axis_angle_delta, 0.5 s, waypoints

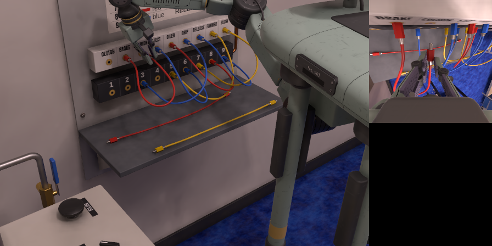R 686 290 1058, 19 -36 -91, 19 -90 40, 14. Base. Camera -605 657 1637, 80 -30 -53, -35 -94 -1

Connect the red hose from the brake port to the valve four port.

position: 3.4 -5.0 -10.5; rotation: -0.89 -0.36 0.28 5.2; gripper: 0.0
base: 0.0 0.0 0.0
